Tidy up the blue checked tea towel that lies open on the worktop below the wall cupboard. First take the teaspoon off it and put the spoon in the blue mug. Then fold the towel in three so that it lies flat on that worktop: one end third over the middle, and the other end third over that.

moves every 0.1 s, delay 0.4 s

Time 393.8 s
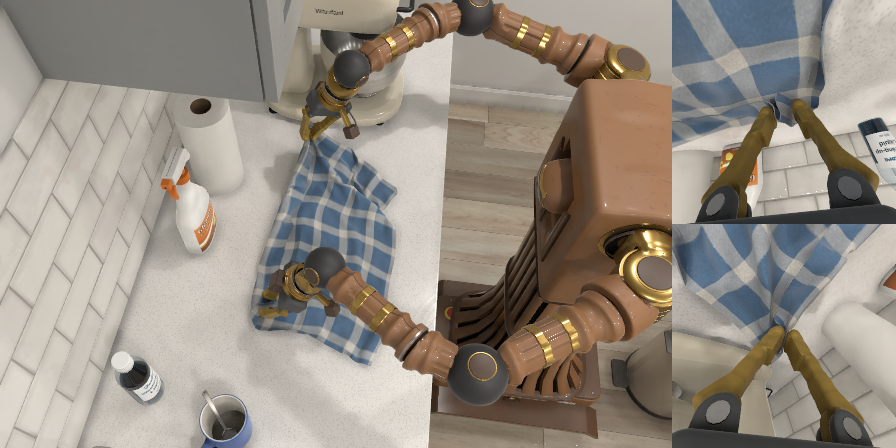C559 R489762458458591500414460467003e579710498 L469777364447585506489500401020e562728313

L503498502500500500497
hold
L502498501500500500495
hold
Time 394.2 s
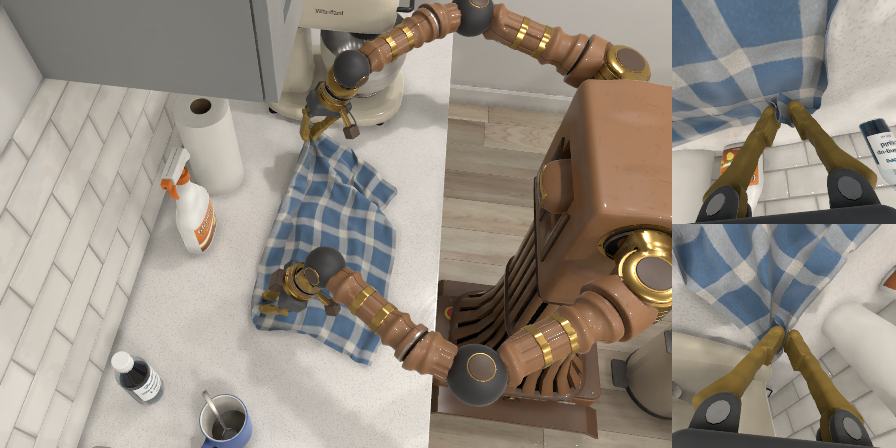C559 R489762458458591500414460467003e579710497 L469777364447585506489501401010e562729314

L502498501
hold
hold
hold
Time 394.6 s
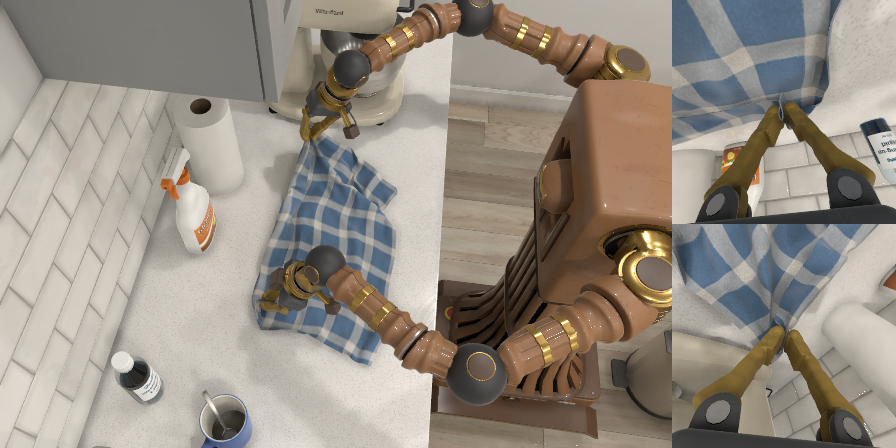C559 R489762458458591500414460467003e579710497 L469776365447585506489500401002e562729314

L503498500
hold
hold
L503499500
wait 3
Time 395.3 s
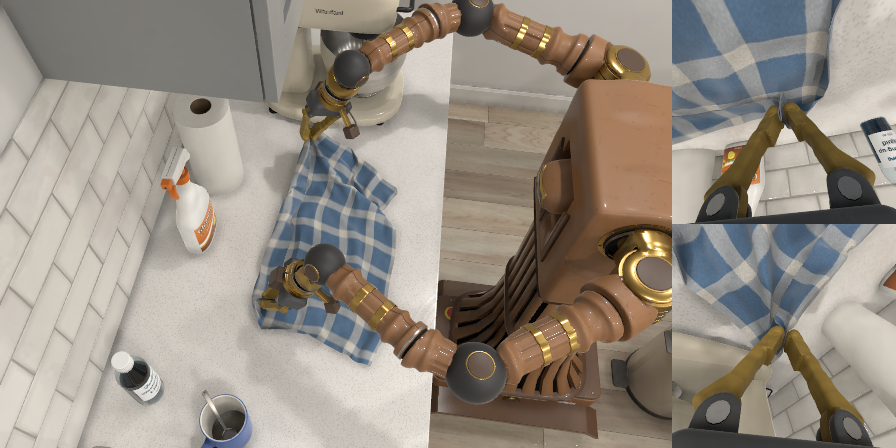C559 R489762458458591500414460467003e579710497 L469776365447585506489500401002e561728314

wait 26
R503497501500500501500 L503496500
R503494502500499502500 L503492500500500501500
R503490503 L502487500
R502487504500499503500 L502482500500501502500
R502483504501500504500 L501477500501501502500
R501480505501500505500 L501472500501501503500
R501476505501499506500 L501467500501501504500
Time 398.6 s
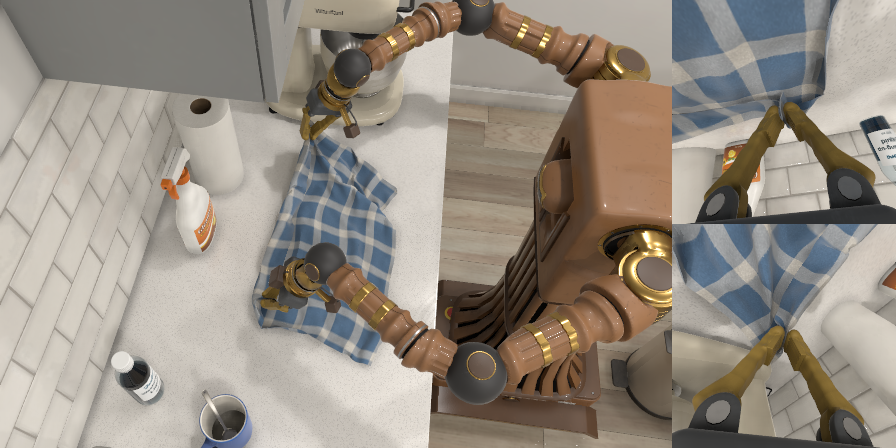C559 R489761458457590499415459467003e580710498 L469775365447585506489500401002e561728314

R500474506501499506500 L501464500500501504500e494494513
R499471507502498507500 L501461500500500504500
R499471507502498507500 L501460500500500504500
R499469507502498507500 L501459501501500505500
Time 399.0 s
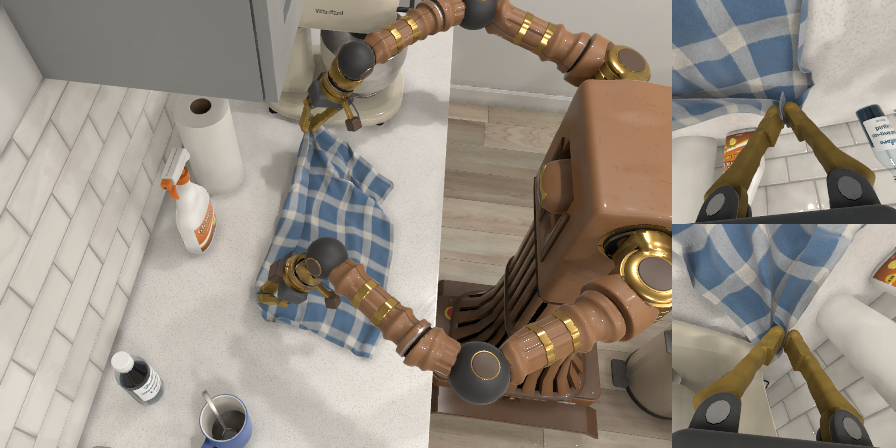C559 R488755459453588500417456466003e581708500 L469768365445583507488501401002e562725313

R499468506502499508500 L500459502501501506500
R498466506503499508500 L500459502501501506500
R498465506503498509500 L500459501501501506500e494490515
R498465507503498509500 L500457502501501506500e494491516
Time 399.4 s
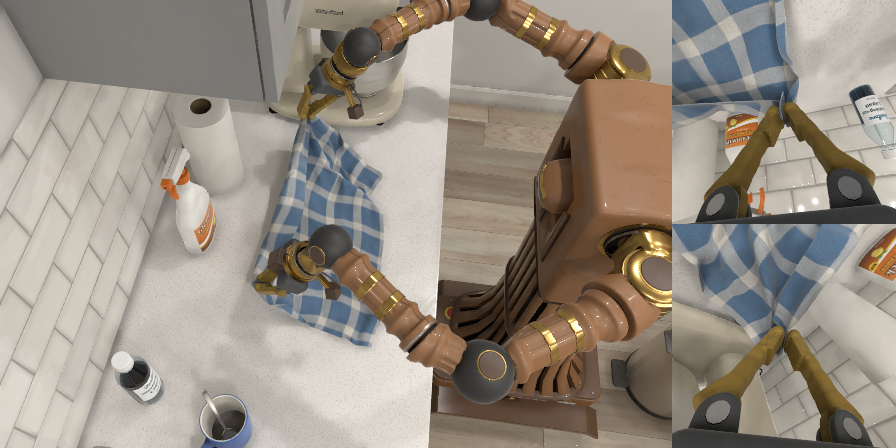C559 R487747462447585500421450463003e583704502 L469755365441580508487500401002e562721313

R498464508503498509500 L499457502501501507500
R498464507503498509500 L500457502501501507500
R498464505503498509500 L501458502501500507500
R499464504503498508500 L501458502501500507500
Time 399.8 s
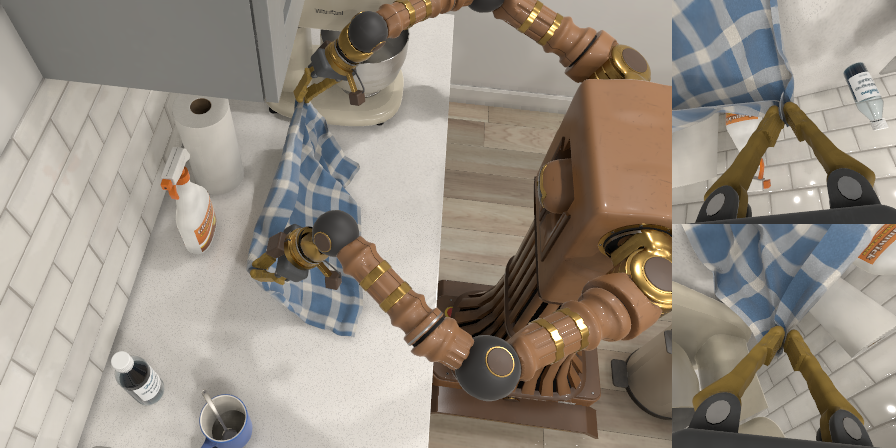C559 R486736464439579502427445460003e585700503 L468742366436576509486501401002e563716312

R499464505503499508500 L501458502501500507500e494490518
R500464505503499508500 L501459501501500507500e494491518
R500465504503499508500 L501459501501500507500e494491519
R500464504503499508500 L500460501501500507500e494490519
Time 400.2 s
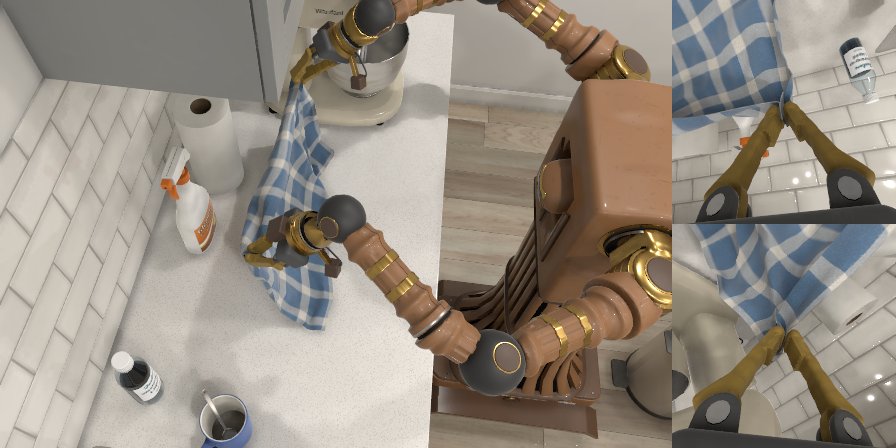C559 R484724466431573503434439457003e588696505 L467728366430571511485500401002e564711313

R500465504503499508500 L500460501501500507500e494489520
R500466504502499508500 L500462502501500507500e494490520
R501470503502499507500 L501465502501500507500
R501474503502499506500 L501469502501500506500
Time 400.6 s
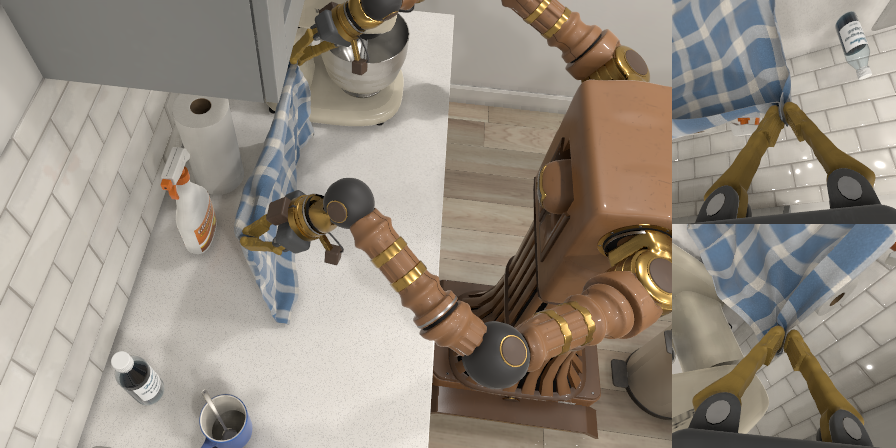C559 R483713468425566504440435454003e590692505 L467715367425565511485500401002e564707314

R500478502502499505500 L502474502501500505500
R500483501501500504500 L502480502500500504500
R501487500501500503500 L502485501500500503500
R502492500 L502490500500500502500
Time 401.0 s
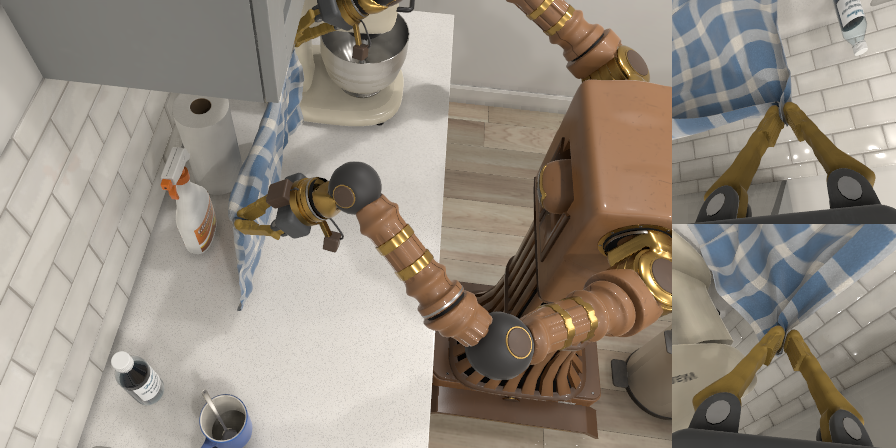C559 R482702469420560505446431451003e592689504 L466703368421559512485500401002e565702316

R503495500 L503495500
hold
hold
hold
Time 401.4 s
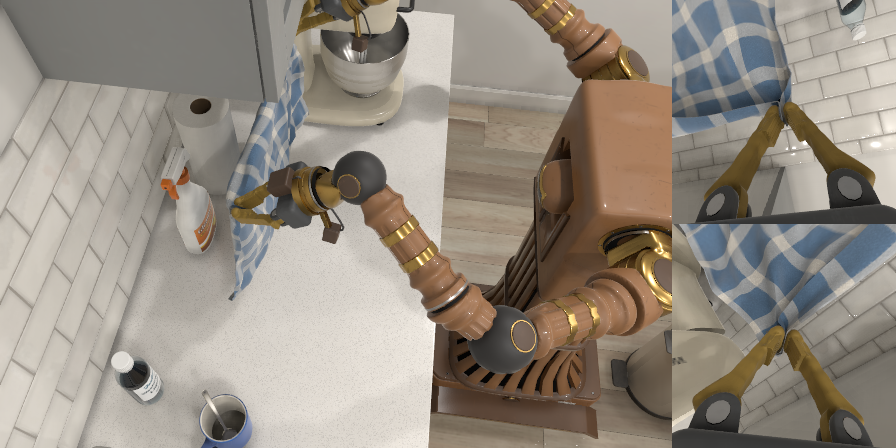C559 R481697470417556506449430450003e592687504 L466696368418556512485500401002e565699317

hold
hold
hold
hold
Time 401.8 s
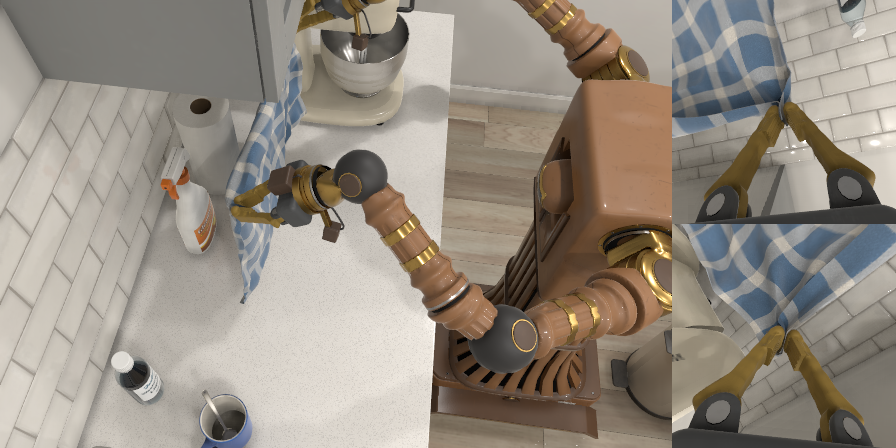C559 R481696470417556506449430450003e592687504 L466695368418556512485500401002e566699317

hold
hold
hold
hold
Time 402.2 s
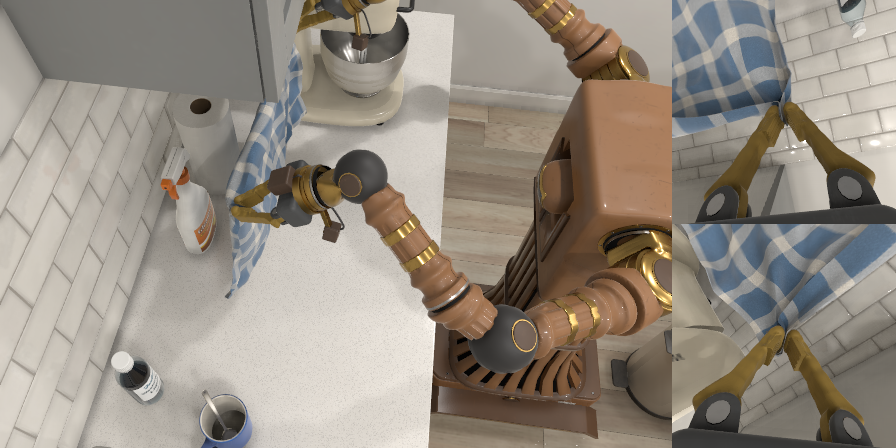C559 R481696470417556506449430450003e592687504 L466695368418556512485500401002e566699317

hold
hold
hold
hold
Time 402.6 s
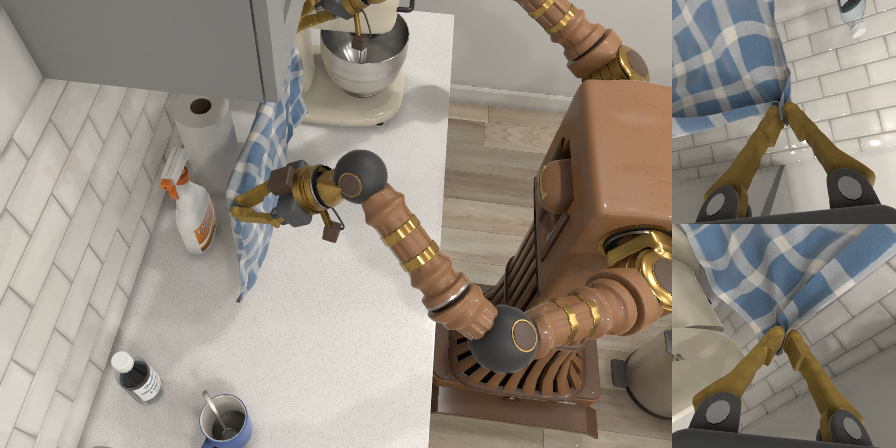C559 R481696470417556506449430450003e592687504 L466695368418556512485500401002e566699317

hold
L503499499
hold
hold
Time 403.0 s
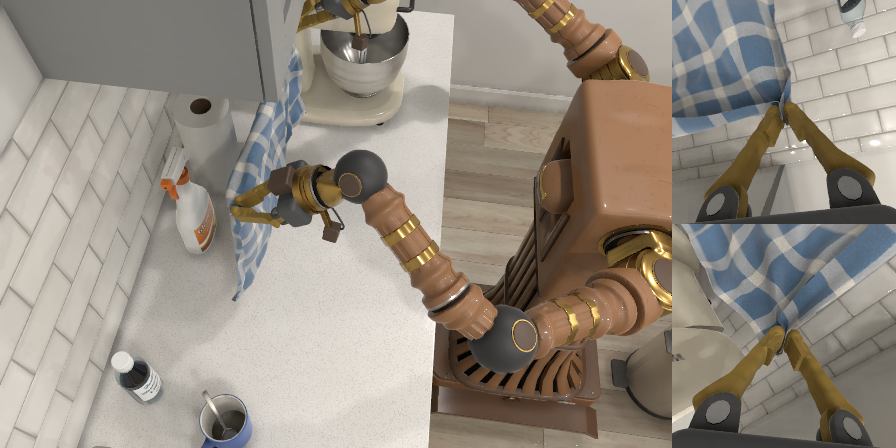C559 R481696470417556506449430450003e592687504 L466695368418556512485500401002e566699317

hold
hold
hold
hold
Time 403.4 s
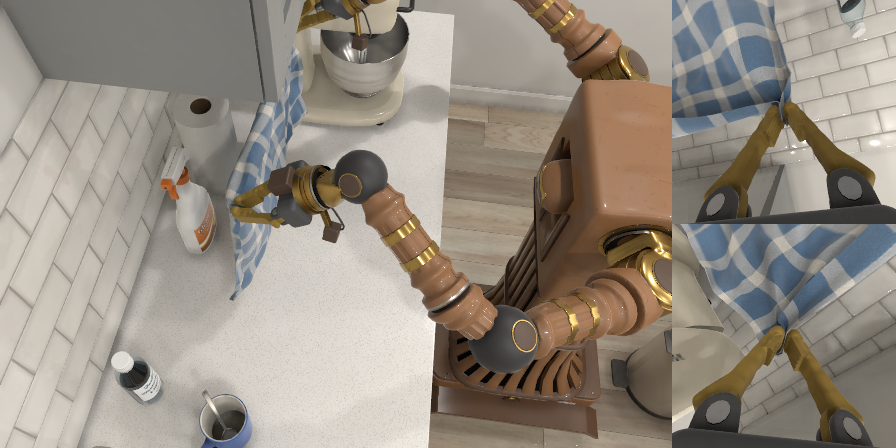C559 R481696470417556506449430450003e592687504 L466695368418556512485500401002e566699317

hold
hold
hold
hold
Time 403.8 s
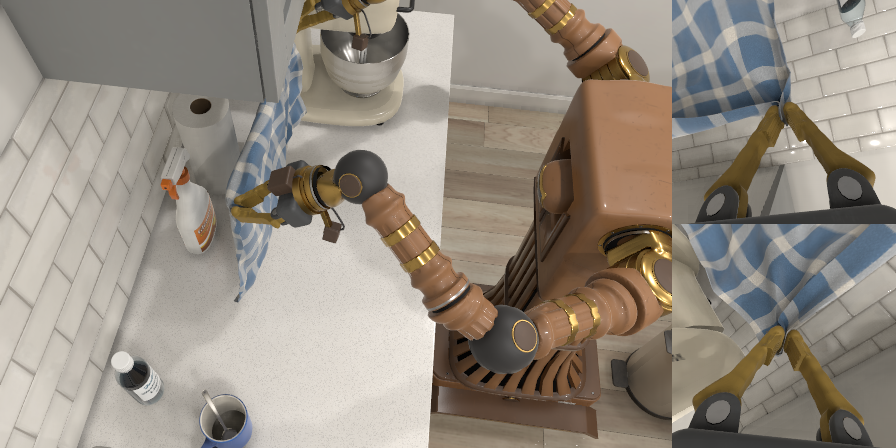C559 R481696470417556506449430450003e592687504 L466695368418556512485500401002e566699317

hold
hold
hold
hold
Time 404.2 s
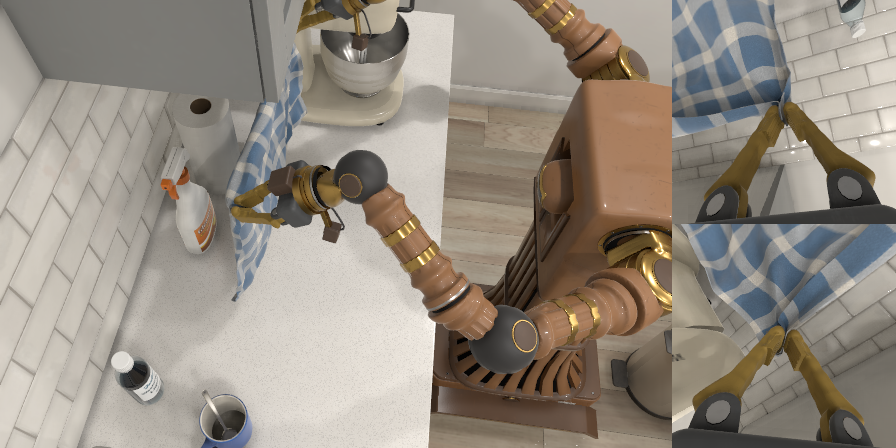C559 R481696470417556506449430450003e592687504 L466695368418556512485500401002e566699317

hold
hold
hold
hold
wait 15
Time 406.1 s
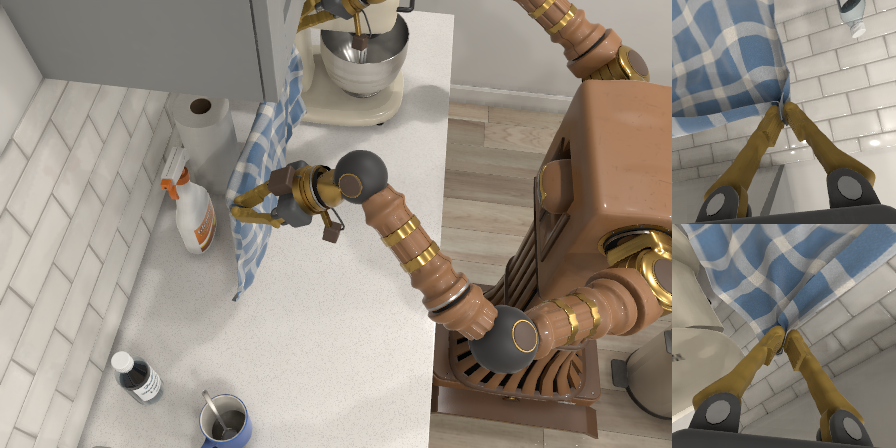C559 R481696470417556506449430450003e592687504 L466695368418556512485500401002e566699317

hold
hold
hold
hold
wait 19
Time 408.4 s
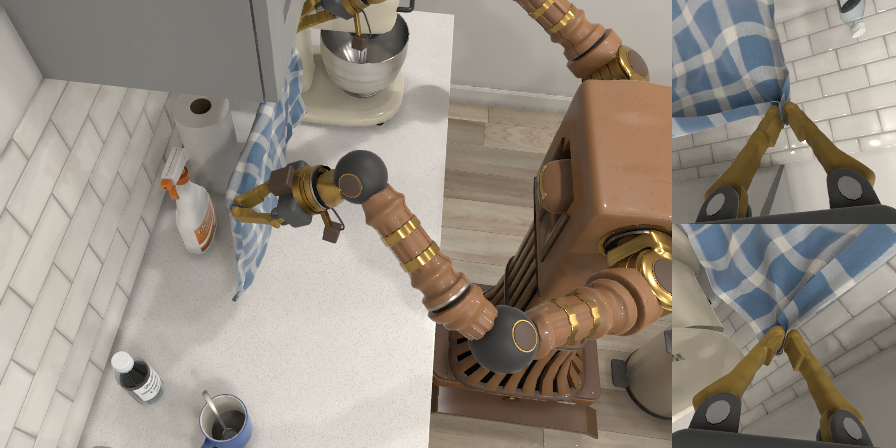C559 R481696470417556506449430450003e592687504 L466695368418556512485500401002e566699317

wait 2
R503503499 L503503500
R502508499500500499500 L503506499500500499500
R501513500500500498500 L503511498500500498500
R501518500499500496500 L504514497500500497500
R501522499499500495500 L506519497499500496500e492512509
R501527498500500494500 L508522497499500495500e492514508
R502530498500500493500 L510526497499500495500
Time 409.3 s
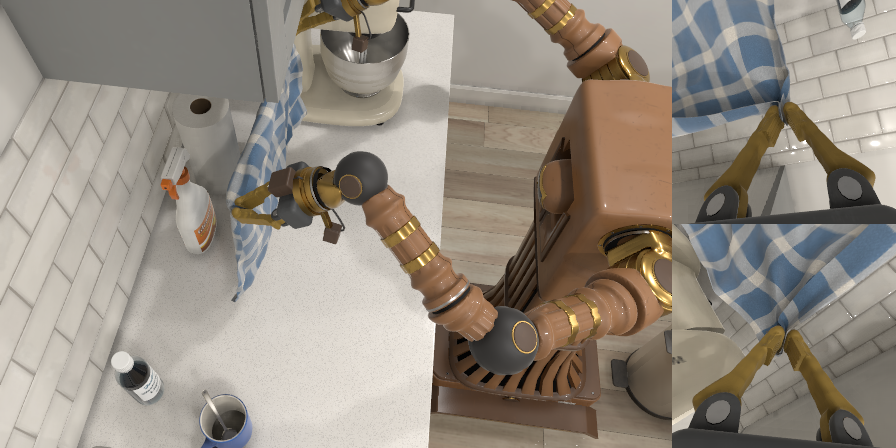C559 R481697470418556506449430450003e592687504 L466697368418556512485500401002e566699317

R505533499500500493500 L512528496499500494500
R511533499499500492500 L517531497499500493500
R517534499499500492500 L522532497499500492500
R523532498500501491500 L528532496499500492500
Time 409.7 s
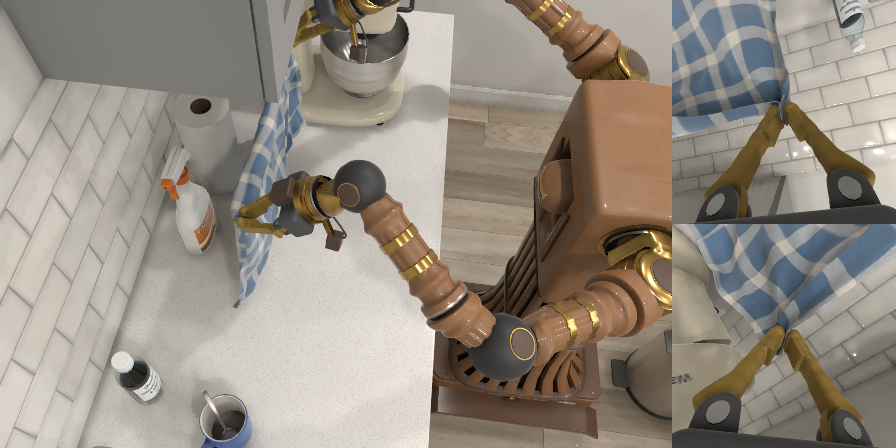C559 R481705469421561505445433450003e591689504 L467703367421559512485500401002e566702315

R528531497500501491500 L532532495499500492500e500516493
R532530495500501490500 L537532494499500491500e501516491
R536529495500501490500 L540532494499500491500e502516490
R539528495500501490500 L541531493499500491500
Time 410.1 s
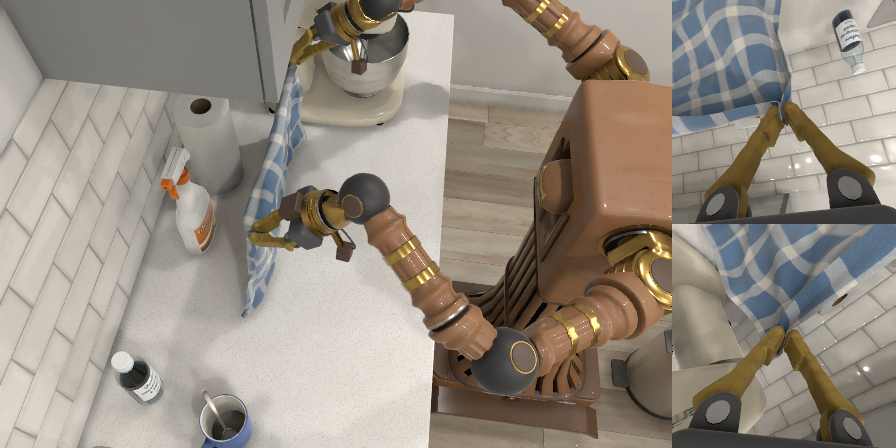C559 R483716469426568505439438451003e590692505 L472713366425565511485500401002e566705311

R542528494499501490500 L542531493498500491500
R543528494499502490500 L543530493499501491500
R543529493499502489500 L543530494499501490500
R543530493500502489500 L541531494499500490500e503513492
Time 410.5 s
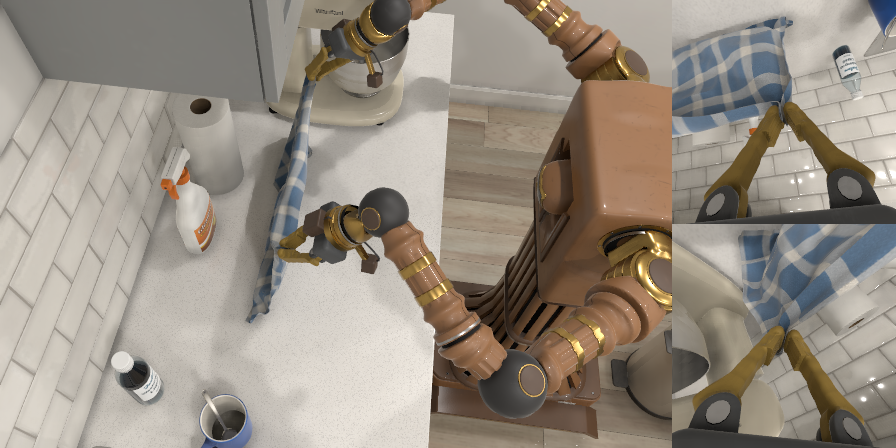C559 R493726467434575506433444452003e592694509 L483724364431572510485500401002e569709304

R542529493500501489500e496513504 L539532494498500490500e502513494
R539530494499501489500 L538532495498500491500e501513496
R537530495499501489500 L537531495498500491500e502512496
R536531496499501488500 L538530496499500491500e502512496
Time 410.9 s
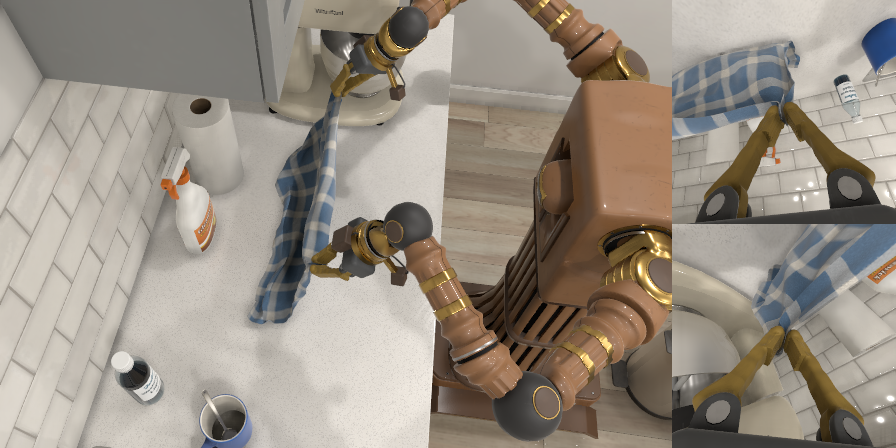C559 R507736465443582506426452453003e595695514 L496734362439578510485501401002e574712297

R536530495499501488500 L537530495499500491500
R536530495499501488500 L537531495499500490500
R536530495499501488500 L536531494499500490500
R536531495499501488500 L537530494499500490500
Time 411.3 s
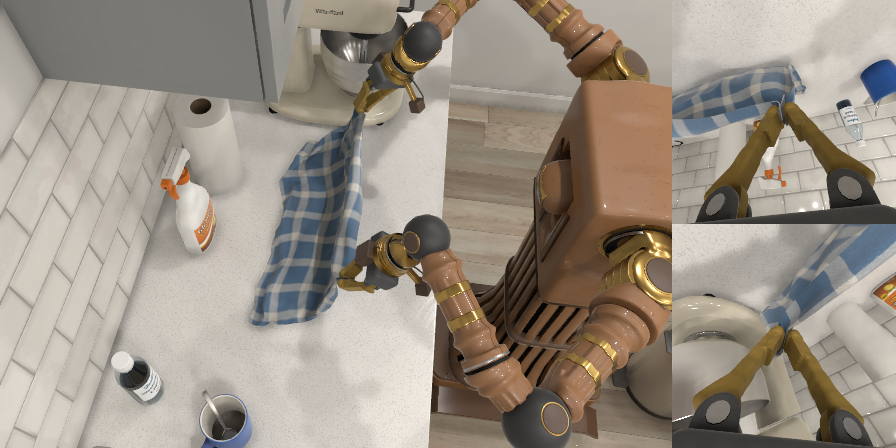C559 R519746463453588506420460455003e597697517 L508745361447584508485500401002e577715293

R535531495498501488500 L537530494499500491500
R535529496498501488500 L536529493498500491500
R534528496498500488500 L536529494498500491500
R533527496499500488500 L534528494499500492500e501513498
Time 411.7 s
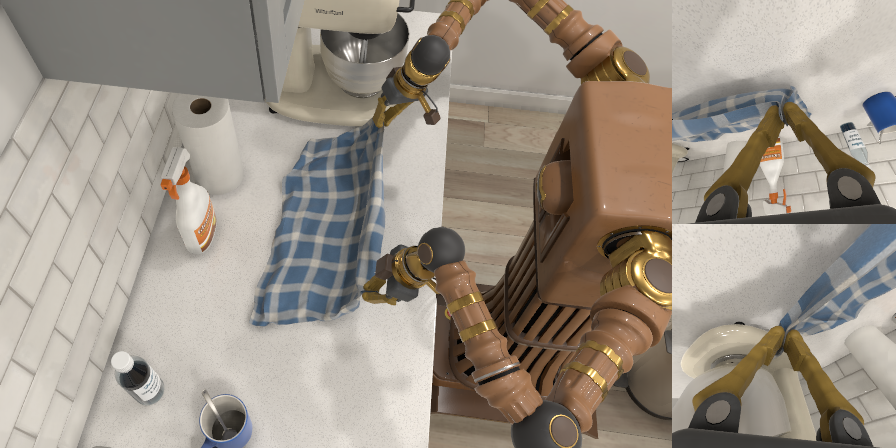C559 R530756462465593505415471456003e597700519 L520755359456589507485500401002e581718289

R531526496499499488500 L533527495499500492500
R528523496499499489500 L530524495499500493500
R524521496499499490500 L527522496499500494500
R520517497499499492500 L523519497499500495500
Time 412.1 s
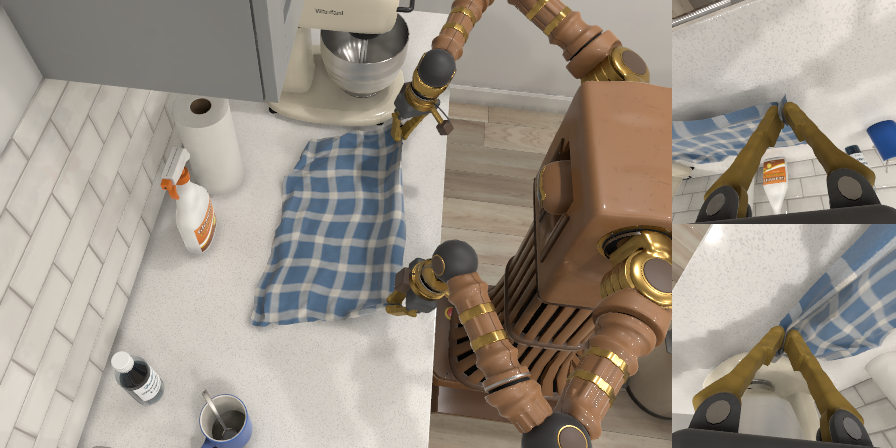C559 R541766460478597503412481457003e597703521 L531765357465593505485500401002e585721285

R517514497499499493500 L520516497499500496500
R513511498499499495500 L516512498
R510508499499499496500 L512508498500500498500
R507505499 L508504499
